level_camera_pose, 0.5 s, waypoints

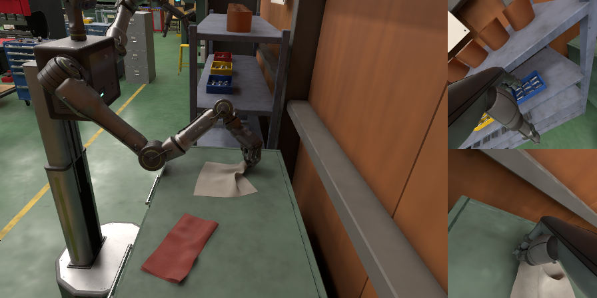R 131 599 1025, 2 100 -1, 91 -2 -41, 0, tips 17 50 149, 28 55 148, 5 62 150, -12 49 70, -25 47 64. L -247 210 1700, 0 100 0, -100 0 2, 114, tips 18 13 147, 25 -124 148, 5 -125 149, -15 -125 145, -33 -123 122. Camera 1707, 2 47 88, 100 -5 0
R533650506502600499591498459000t500500500i500500500m500500500r500500500l500500500 L438553675500600500400500502114t500500500i500500500m500500500r500500500l500500500

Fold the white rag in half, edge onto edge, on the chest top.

R530639508519598495595480474000t504527489i497492496m500487493r499503497l500502497
